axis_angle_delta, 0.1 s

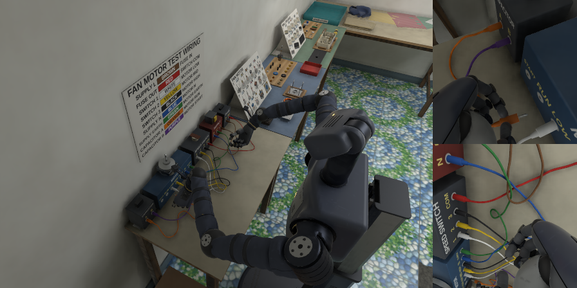R 497 -389 146, 58 81 -8, -1 -9 -100, 11, tips 17 29 106, 17 65 108, 7 44 74, -10 41 66, -21 38 59. L 620 -43 41, 35 -41 -84, -14 -91 39, 0, tips 18 -35 106, 20 -56 108, 6 -45 63, -10 -43 56, -22 -42 51. Camera 188 613 1166, 25 -67 -70, -93 -36 1

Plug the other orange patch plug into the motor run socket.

right position: 0.0 0.0 0.0; thumb: 0.0 0.0 0.0; index: 0.0 0.0 0.0; middle: -0.1 0.0 0.0; ring: 0.0 0.0 0.0; little: 0.0 0.0 0.0
left position: 1.3 0.5 -0.4; rotation: -0.40 -0.03 0.91 2.7; gripper: 0.0; thumb: 0.1 -0.6 -0.2; index: 0.1 0.6 -0.3; middle: 0.0 0.0 0.0; ring: 0.0 0.0 0.0; little: 0.0 0.0 0.0
